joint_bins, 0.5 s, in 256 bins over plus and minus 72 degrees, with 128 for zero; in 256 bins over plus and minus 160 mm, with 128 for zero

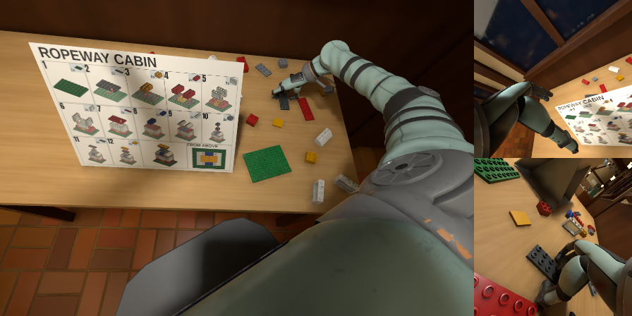R joints 32 67 -29 58 138 -77 -67, 486 -488 698, 0 0 -100, 47 88 0, 26, tips 13 13 90, 13 66 92, 5 37 62. L joints 150 49 -94 100 131 -95 109, 468 3 1179, 0 0 -100, -100 0 0, 81, tips 13 10 103, 18 -89 104, 3 -90 105. Torso joints 180. Base. Head -30 55. Camera 158 -38 1274, 31 -29 -91, -49 -87 10

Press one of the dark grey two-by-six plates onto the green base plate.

128 128 128 128 128 128 128 54 128 130 128 129 122 128 128 128 128 128 128 128 128 128 128 128 255 128 128 128 128 128 128 128 128 128 128 128 128 128 128 128
